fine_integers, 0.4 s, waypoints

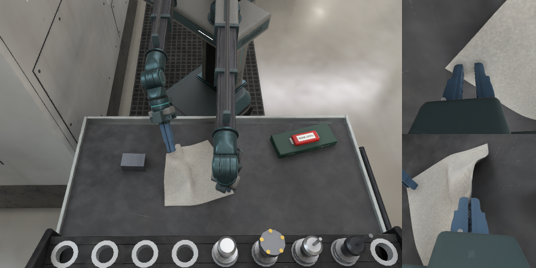R 650 474 88, 34 66 -67, 55 -72 -42, 2. L 598 684 15, -18 -6 -98, 32 -95 0, 14. Camera 970 926 996, -40 -39 -83, -70 71 0
64971,47366,8790,-23538,-5862,-7055,198,59848,68395,1489,30554,4987,-3008,1379

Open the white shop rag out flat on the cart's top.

65012,47414,8695,-23559,-5849,-7050,0,59836,68427,1391,30692,5016,-2408,1379
